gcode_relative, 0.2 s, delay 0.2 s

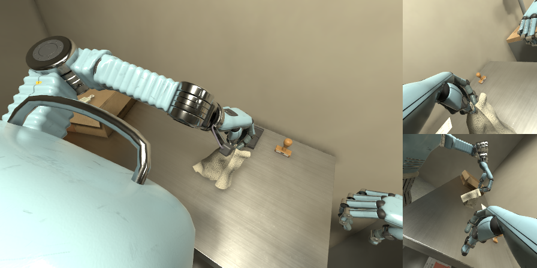R 498 -360 1023, 0 0 -100, 18 98 0, 36, tips 16 63 127, 25 116 128, 7 116 127, -11 117 123, -28 119 106. L 524 -10 1080, 0 0 -100, -94 33 0, 0, tips 15 -80 126, 25 -92 127, 7 -94 127, -11 -90 122, -28 -93 106. Camera 135 -91 1462, 66 33 -68, 51 -85 9

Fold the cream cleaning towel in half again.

T1 G91 G1 X0.0 Y0.0 Z0.0 A0.0 B0.0 C0.0 S36.0
T2 G91 G1 X1.4 Y-22.3 Z-27.2 A0.4 B0.1 C-1.4 S0.0
